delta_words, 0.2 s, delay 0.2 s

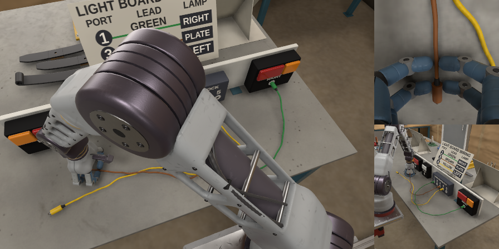R -279 741 271, -2 100 0, -11 0 -99, 7, tips 19 -12 131, 18 11 131, -18 15 131, -18 -15 131. Base. Camera 739, 2 86 51, 100 -2 0

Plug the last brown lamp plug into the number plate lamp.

R down 2 close 7t500506500i500494500r500499500 B500500500
